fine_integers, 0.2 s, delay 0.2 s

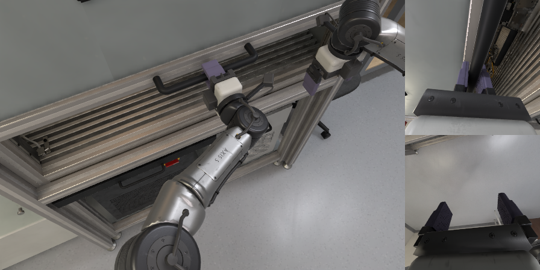R 602 -155 1182, 0 0 -100, 0 -100 0, 94. L 727 99 1212, 100 0 2, 2 0 -100, 18. Camera 294 307 1765, 45 -19 -87, -42 -91 -2
60232,-15471,118218,-31411,13,-5,9400,72677,9871,121172,-11948,11955,-12200,1777

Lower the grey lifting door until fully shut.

60176,-15535,118215,-31416,15,2,9400,72679,9860,115368,-12103,12084,-12097,0
